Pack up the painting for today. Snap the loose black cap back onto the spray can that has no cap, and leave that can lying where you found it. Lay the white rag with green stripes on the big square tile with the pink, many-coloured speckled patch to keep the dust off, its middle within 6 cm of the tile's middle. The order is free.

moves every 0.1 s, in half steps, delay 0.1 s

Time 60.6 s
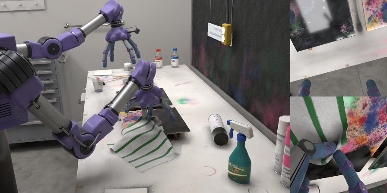C519 R500647610505590542531458585000t500481680i616500677m500498673r385500677 L465597685512599495560489421195t500610679i610500679m500390679r390500679

R521504582500492496500
R521504582500494496500
R521504582502494494500
R520504580502494494500
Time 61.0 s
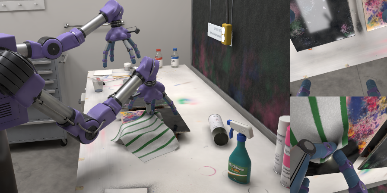C519 R504648627505591542525458587000t500481680i616500677m500498673r385500677 L465597685512599495560489421195t500610679i610500679m500390679r390500679

R517504573502494494500
R516508563502494494500
R513510554500496496500
R512510548500496496500
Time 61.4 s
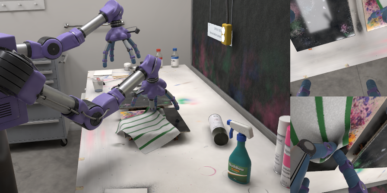C519 R508649642505590542519457588000t500481679i616500677m500498673r385500677 L465597685512599495560489421195t500610679i610500679m500390679r390500679

R511510543
R509512537502498497500
R508508522
hold
